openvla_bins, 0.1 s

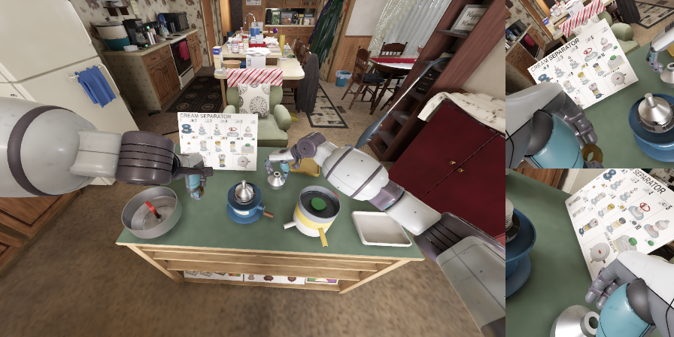R 115 27 827, 0 71 71, -77 -46 45, 55, tips 21 20 153, 29 96 154, 6 96 154. L -170 61 533, 0 71 70, 7 70 -71, 27, tips 22 -31 153, 30 -77 154, 6 -79 154. Base. Head 0 45. Camera 1459, 0 -71 -71

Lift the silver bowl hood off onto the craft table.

128 126 126 128 128 128 120 128 128 128 128 128 128 128 128 128 128 128 128 128 128 128 25 128 128 128 128 128 128 128 128 128 128 128 128 128 128
